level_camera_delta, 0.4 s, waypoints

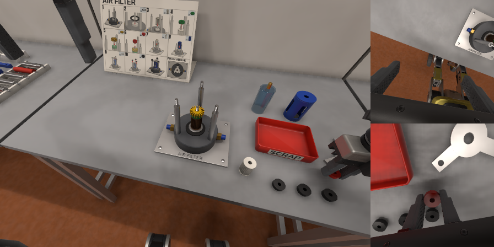R 382 387 162, 0 100 0, 98 0 -22, 27. L -204 110 233, 0 100 0, 100 0 -9, 110. Base. Head 5 50. Camera 424, 0 77 64, 100 0 0

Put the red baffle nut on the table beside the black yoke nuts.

R498512500500500500490 L500500500 B500500499 E500499
